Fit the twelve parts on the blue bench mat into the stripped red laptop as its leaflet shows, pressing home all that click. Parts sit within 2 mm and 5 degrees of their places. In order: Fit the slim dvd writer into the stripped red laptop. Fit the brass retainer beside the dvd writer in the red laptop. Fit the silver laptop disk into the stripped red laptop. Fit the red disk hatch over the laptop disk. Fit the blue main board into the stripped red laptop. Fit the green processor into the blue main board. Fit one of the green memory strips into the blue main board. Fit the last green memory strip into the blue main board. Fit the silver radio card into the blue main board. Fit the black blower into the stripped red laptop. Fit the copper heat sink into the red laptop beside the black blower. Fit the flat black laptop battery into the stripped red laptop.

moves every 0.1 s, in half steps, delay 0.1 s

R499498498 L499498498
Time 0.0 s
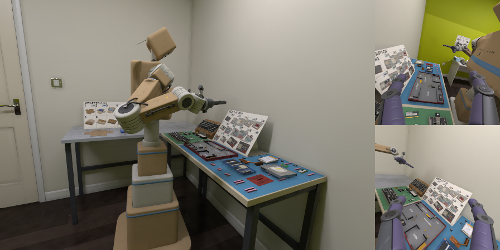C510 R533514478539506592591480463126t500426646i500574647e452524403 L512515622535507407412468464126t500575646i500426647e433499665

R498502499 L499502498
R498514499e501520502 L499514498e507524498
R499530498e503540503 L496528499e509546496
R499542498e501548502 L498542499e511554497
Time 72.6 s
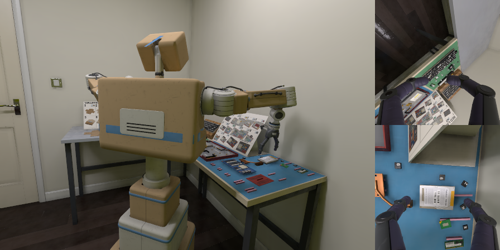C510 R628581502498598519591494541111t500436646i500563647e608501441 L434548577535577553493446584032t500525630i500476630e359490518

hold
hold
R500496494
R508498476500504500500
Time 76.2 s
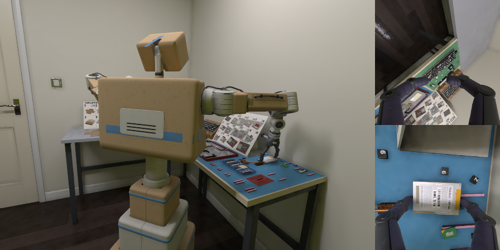C510 R629593499500598521591492540098t500441646i500555647e609507437 L434548577535577553493446584032t500525630i500476630e359490518

Rt500514501i500480500
hold
hold
Rt500513501
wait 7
R499494498500496500500
R499492498500492500500
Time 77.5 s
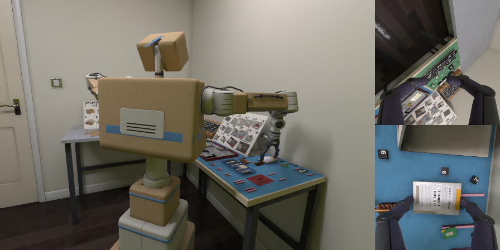C510 R629593499500598521591492540094t500442647i500553647e609507437 L434548577535577553493446584032t500525630i500476630e359490518

R501492497500488500500
R502496495499480498500
R504498492499474498500t500511499i500483499
R505500492499470498500t500512499i500483499
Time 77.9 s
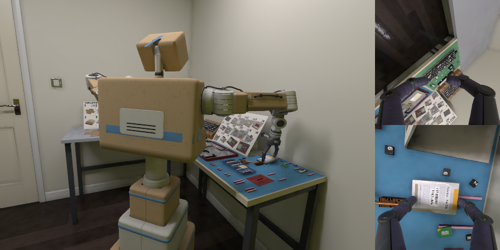C510 R630591499497598520586492551084t500448647i500548647e608506438 L433548577535577553493446584032t500525630i500476630e359490518

R505500492500468500500
R505498492500468500500t500514500i500482499
R505498492499468498500
R506498493501470497500
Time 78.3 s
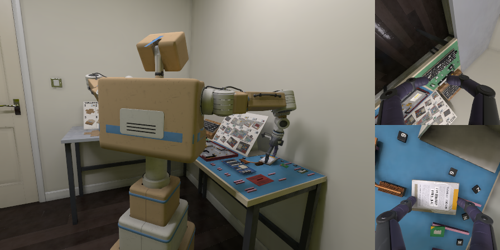C510 R631591497492598518572493569083t500448646i500547647e608506441 L433548577535577553493446584032t500525630i500476630e359490518

R504498494502470499500
R504498494500470500500
R504498494499474498500
R503498497499480498500
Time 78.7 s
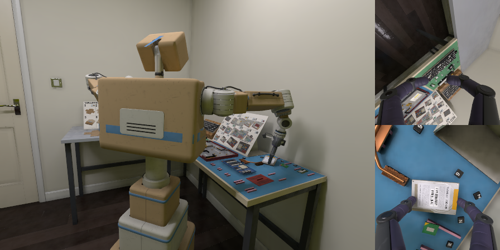C510 R632591496488598516555493584083t500448646i500547647e607506444 L433548577535577553493446584032t500525630i500476630e359490518

R500500496500488500500
R499502496502494499500
R499502496502496499500
hold
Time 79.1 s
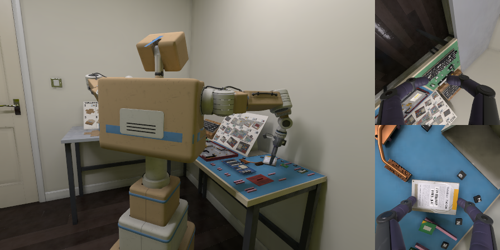C510 R632592496486598515548493588083t500448646i500548647e606506446 L433548577536577553493446584032t500525630i500476630e359490518

hold
R499498498500500500500
hold
R497498499
